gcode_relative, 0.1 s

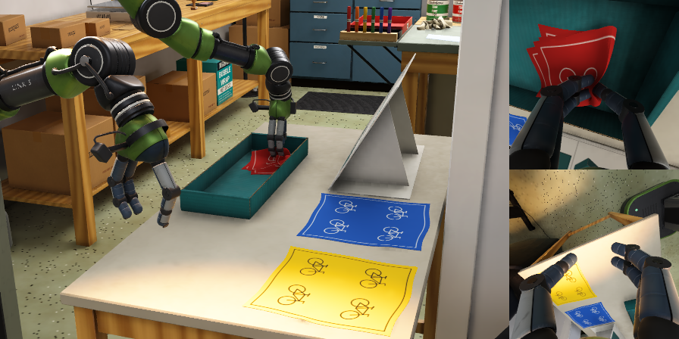R 511 -236 198, 0 0 -100, -95 31 0, 50, tips 0 -34 146, 12 33 147, -12 33 147. L 457 599 30, 1 -23 -97, -4 97 -23, 0, tips 0 5 146, 12 -8 147, -12 -10 146. Base. Camera 1006 -1127 621, -32 89 -34, 94 33 -1

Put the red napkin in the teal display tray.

T1 G91 G1 X0.0 Y0.0 Z0.0 A0.0 B0.0 C0.0 S50.0
T2 G91 G1 X-0.4 Y1.3 Z0.1 A0.4 B0.3 C-1.7 S0.0
